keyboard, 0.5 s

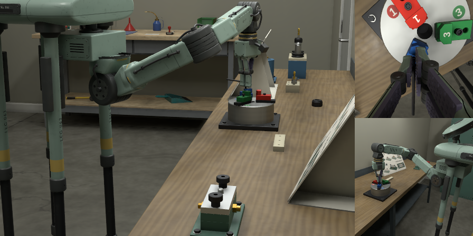R 245 350 1998, 1 100 1, -74 1 -67, 4. Base. Camera 492, 0 23 97, 100 1 0

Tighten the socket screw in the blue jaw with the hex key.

> a7 e64 x4
